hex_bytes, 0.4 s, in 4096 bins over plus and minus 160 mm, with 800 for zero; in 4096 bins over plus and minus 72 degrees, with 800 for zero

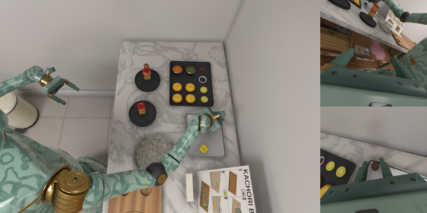R 320 983 370, 66 64 40, 52 0 -86, 34. L -474 971 483, 84 33 -43, -30 -39 -87, 110. Base. Camera 1039, 1 92 40, 100 -1 0

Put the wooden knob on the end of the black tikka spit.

7DB7EF836800800800B05800800800800800800000800800800
